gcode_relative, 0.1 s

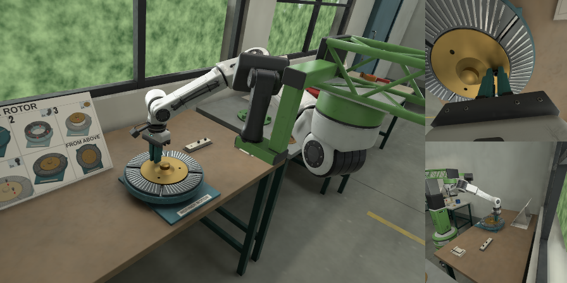R 893 75 85, 0 0 -100, 99 12 0, 12. Base. Camera 169 664 700, 54 -68 -49, -73 -67 13

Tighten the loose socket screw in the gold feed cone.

G91 G1 X0.0 Y0.0 Z0.0 A0.0 B0.0 C-10.3 S26.9
